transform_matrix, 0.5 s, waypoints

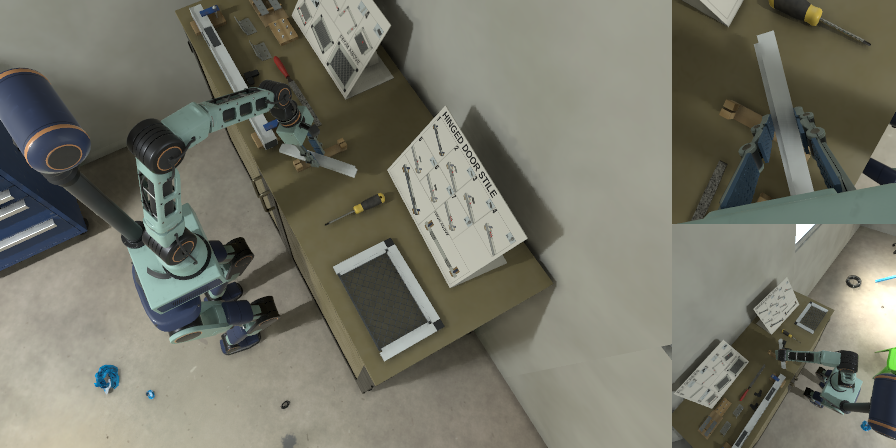R 511 75 82, 24 -25 -94, -75 -66 -2, 32. Base. Camera 236 -599 1355, 16 33 -93, 88 -47 -1
matrix: 0.612 -0.752 0.244 0.511 -0.708 -0.659 -0.255 0.075 0.353 -0.017 -0.936 0.082; gripper: 0.032
base: 0.000 0.000 0.000

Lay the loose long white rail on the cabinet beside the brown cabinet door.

matrix: 0.089 -0.995 0.036 0.408 -0.931 -0.096 -0.351 -0.009 0.353 -0.002 -0.936 0.073; gripper: 0.000
